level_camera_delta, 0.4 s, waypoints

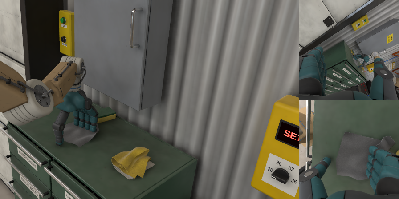R -244 609 1021, 0 100 1, 46 -1 89, 121, tips 0 -74 180, 43 73 183, 14 73 183, -14 73 183, -43 73 183. L -847 534 1085, 89 3 46, 25 -87 -43, 156, tips 0 96 180, 43 -93 184, 14 -93 184, -14 -93 184, -43 -93 184. Camera 634, 4 40 92, 100 -9 0

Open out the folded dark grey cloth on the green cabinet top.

R503502506500500500535t500472498i500535494m500514502r500514502l500514502 L500500501t500500500i500501500m500501500r500501500l500501500
